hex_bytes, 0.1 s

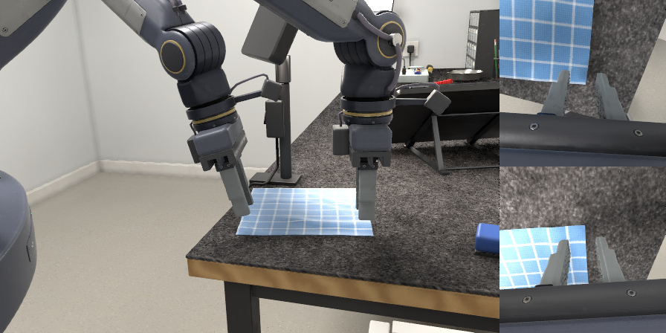R 148 251 600, 0 100 -1, -12 -1 -99, 28. L -22 248 626, 25 97 -3, -13 0 -99, 28. Camera 297, -1 30 96, 100 5 0

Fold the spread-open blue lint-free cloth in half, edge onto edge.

800800800800800800BDE80580580E800800800BDE
